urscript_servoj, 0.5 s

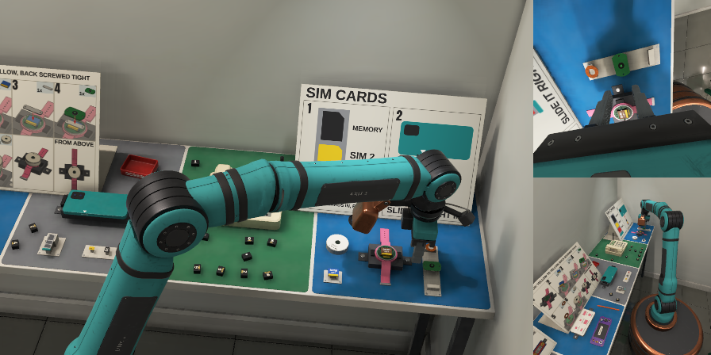R joints 38 18 86 0 76 -152, 668 -480 54, 0 0 -100, -91 -41 0, 35. Camera -457 -722 1312, 63 35 -69, 50 -87 2
servoj([0.6689, 0.3152, 1.5006, -0.0019, 1.3222, -2.6591])
rq_move(173)

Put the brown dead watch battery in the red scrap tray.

servoj([0.6180, 0.2420, 1.6032, -0.0002, 1.2952, -2.6092])
